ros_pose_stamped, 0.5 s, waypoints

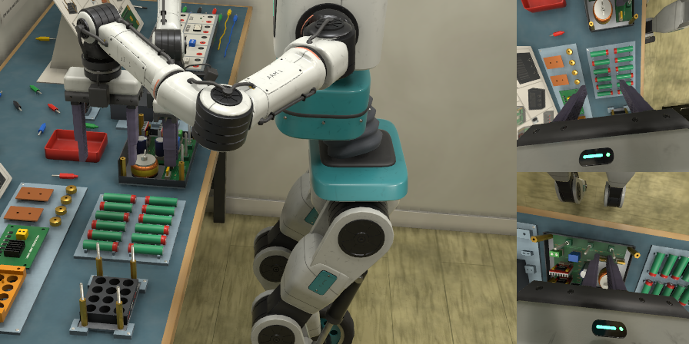R 353 87 36, 0 0 -100, 6 100 0, 18. L 446 298 162, 0 0 -100, -100 6 0, 80. Base. Camera 179 1660 984, -1 -85 -53, -100 -1 4
right_pose: {position: {x: 0.3529, y: 0.0872, z: 0.0359}, orientation: {x: -0.028, y: -1.000, z: 0.001, w: 0.002}}
right_gripper: {position: 0.0176}
left_pose: {position: {x: 0.4461, y: 0.2977, z: 0.1620}, orientation: {x: -0.686, y: 0.728, z: -0.001, w: 0.001}}
left_gripper: {position: 0.0801}
base: {forward: 0.0000, left: 0.0000, turn_left: 0.000}

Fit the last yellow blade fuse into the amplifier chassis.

right_pose: {position: {x: 0.3529, y: 0.0873, z: 0.0377}, orientation: {x: -0.028, y: -1.000, z: 0.001, w: 0.001}}
right_gripper: {position: 0.0297}
left_pose: {position: {x: 0.4460, y: 0.2974, z: 0.1626}, orientation: {x: -0.686, y: 0.728, z: -0.001, w: 0.001}}
base: {forward: -0.0001, left: 0.0000, turn_left: 0.000}
